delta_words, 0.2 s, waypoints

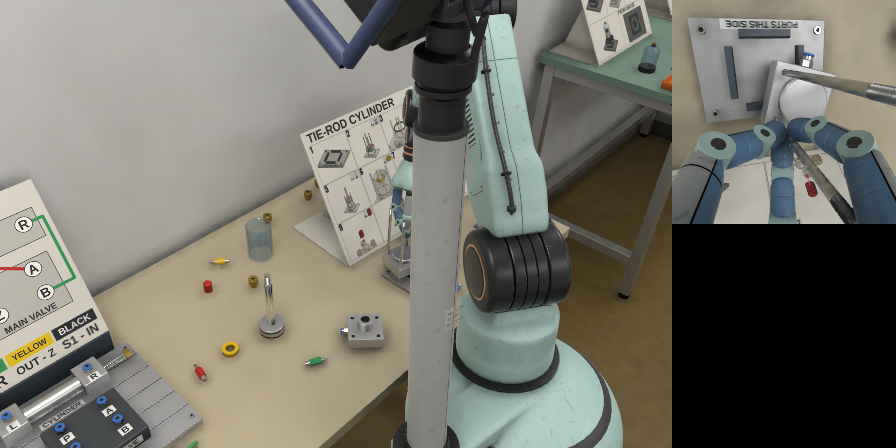R 147 827 1064, -9 95 -31, -96 -16 -22, 1, tips 0 -7 146, 10 6 147, -6 2 146. Base. Camera 916, 0 61 79, 100 0 0

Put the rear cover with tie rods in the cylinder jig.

R right 6 up 4 away 1 tipnear 1 ccw 4 close 1t500510494i486491491m512496493
